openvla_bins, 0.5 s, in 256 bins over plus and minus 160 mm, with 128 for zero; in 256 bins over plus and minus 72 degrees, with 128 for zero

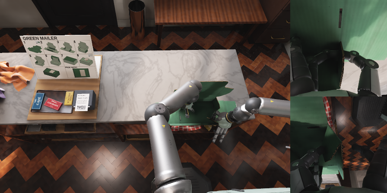R 418 173 1067, -25 39 89, 1 92 -40, 61, tips 0 -40 137, 23 101 131, 0 38 138, -23 101 131. L 226 74 1139, -8 34 94, -100 -2 -8, 0, tips 0 12 128, 23 -89 139, 0 -4 130, -23 -86 142. Base. Camera 1940, 1 -40 -92

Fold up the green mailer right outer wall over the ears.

160 98 96 107 150 143 120 128 128 128 128 128 128 128 128 128 128 128 128 128 128 128 128 128 128 0 128 128 128 128 128 128 128 128 128 128 128 128 128 128 128
